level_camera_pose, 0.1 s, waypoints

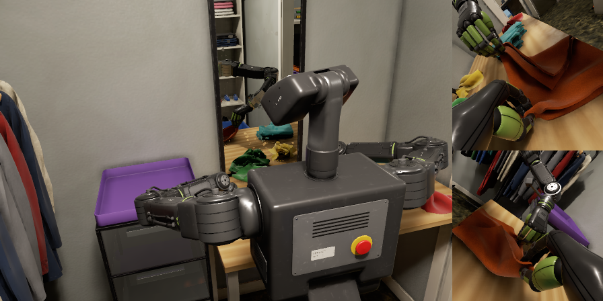R 230 685 1107, -27 96 -4, -95 -27 -14, 3, tips 16 40 123, 21 58 126, 4 58 125, -13 52 122, -27 54 109. L 57 763 1077, 7 100 2, -96 8 -25, 2, tips 18 -45 120, 21 -61 124, 4 -62 124, -13 -57 122, -27 -60 109. Base. Camera 1580, -2 40 92, 100 6 0
R558671527473596496405473486003t500500500i500500500m500500500r500500500l500500500 L514691519507600502404508475002t500500500i500500500m500500500r500500500l500500500 B500500500

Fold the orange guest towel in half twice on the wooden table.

R558671527473596496405473485000t500511496i499489496m500496498 L514688519507600502404507475000t501480490i499517494m500508498
